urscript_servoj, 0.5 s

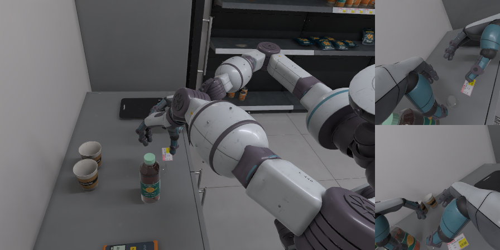R joints -27 101 62 126 38 -29 135, 758 -265 1026, 46 78 -42, 86 -50 1, 95, tips 21 0 153, 30 116 155, 5 116 155. L joints 150 19 -103 93 88 -56 43, 782 -160 1018, -1 0 -100, -81 59 1, 80, tips 21 -8 153, 30 -108 155, 6 -108 154. Torso joints 280. Camera 815 488 1618, -15 -77 -62, -99 13 7
servoj([-0.4694, 1.7617, 1.0886, 2.1924, 0.6627, -0.5113, 2.3490]) # right
rq_move(51) # right
set_thumb([0.021, 0.000, 0.153]) # right
set_index([0.030, 0.116, 0.155]) # right
set_middle([0.005, 0.116, 0.155]) # right
servoj([2.6199, 0.3244, -1.7902, 1.6257, 1.5404, -0.9693, 0.7568]) # left
rq_move(84) # left
set_thumb([0.021, -0.008, 0.153]) # left
set_index([0.030, -0.108, 0.155]) # left
set_middle([0.006, -0.108, 0.154]) # left
set_torso([0.280])

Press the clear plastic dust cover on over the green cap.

servoj([-0.4718, 1.7628, 1.0893, 2.1935, 0.6582, -0.5136, 2.3540]) # right
set_index([0.030, 0.117, 0.155]) # right
servoj([2.5882, 0.3056, -1.8710, 1.6848, 1.3765, -0.9438, 0.9961]) # left
rq_move(83) # left
